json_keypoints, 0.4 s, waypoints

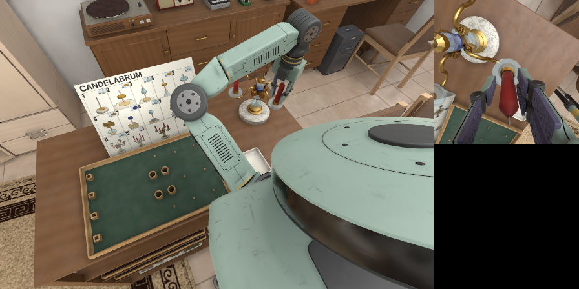R 583 -204 222, 3 -1 -100, -84 -54 -2, 32. Base. Camera 112 205 763, 52 -19 -83, -33 -94 2
{"arm": {"points": [579.6, -202.9, 341.5, 605.1, -190.1, 222.1, 561.3, -217.9, 221.1]}, "base": [0.0, 0.0, 0.000]}

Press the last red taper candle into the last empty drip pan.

{"arm": {"points": [560.7, -153.5, 372.5, 591.8, -135.4, 253.2, 534.9, -171.6, 251.9]}, "base": [-0.1, 0.0, 0.000]}
